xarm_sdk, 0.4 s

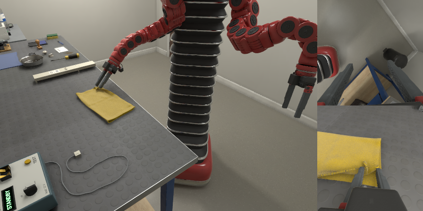R 303 -525 929, 64 -42 -65, -56 -83 0, 27. L 542 370 1033, 24 -7 -97, 97 7 23, 80. Camera 1235 -34 1496, -80 -13 -58, -16 99 0
right.set_servo_cartesian([303.0, -525.4, 929.3, -179.8, -49.8, -34.1])
right.set_gripper_position(286)
left.set_servo_cartesian([542.4, 370.2, 1032.8, 166.6, 4.7, 93.2])
left.set_gripper_position(850)

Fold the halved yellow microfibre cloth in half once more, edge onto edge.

right.set_servo_cartesian([294.8, -521.5, 959.3, -180.2, -47.9, -33.9])
left.set_servo_cartesian([542.4, 370.0, 1033.0, 166.6, 4.7, 93.2])
